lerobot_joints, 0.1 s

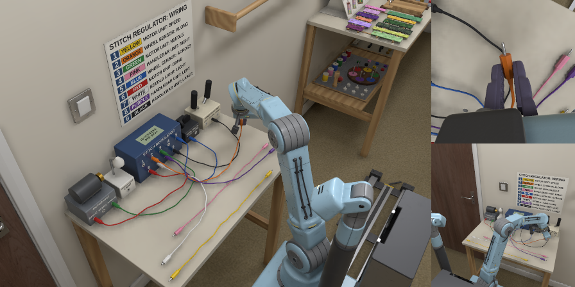R joints 17 18 -15 91 -21 65 9, 515 -279 947, 17 -26 -95, -83 -56 0, 12. Torso joints 310. Base. Camera -134 749 1939, 44 -59 -67, -80 -59 -1
{"j1.pos": 17.4, "j2.pos": 18.5, "j3.pos": -14.8, "j4.pos": 90.5, "j5.pos": -21.4, "j6.pos": 65.0, "j7.pos": 9.1, "grip.pos": 16, "t1.pos": 310.5, "forward.pos": 0.0, "left.pos": 0.0, "turn_left.pos": 0.0}

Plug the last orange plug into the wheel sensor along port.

{"j1.pos": 18.9, "j2.pos": 18.0, "j3.pos": -12.0, "j4.pos": 90.9, "j5.pos": -19.0, "j6.pos": 63.6, "j7.pos": 1.4, "grip.pos": 0, "t1.pos": 310.5, "forward.pos": 0.0, "left.pos": 0.1, "turn_left.pos": 0.0}
